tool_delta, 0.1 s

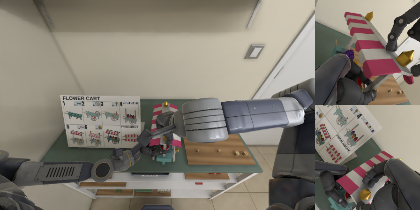R 27 355 228, 1 100 0, -36 0 93, 36, tips 15 21 124, 23 73 125, 6 72 126, -10 41 65, -22 39 60. L 27 453 229, 96 26 -8, -8 0 -100, 0, tips 16 -35 124, 17 -55 126, 7 -45 63, -10 -43 56, -22 -42 51. Base. Head 0 41. Camera 608, 0 66 75, 100 0 0

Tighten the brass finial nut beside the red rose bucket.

R500500500500500469499t501500500i500500500m500500500r500499501l500500500 L500500500500500500499t501483494i502517493m500500500r500500500l501500500 B500500500
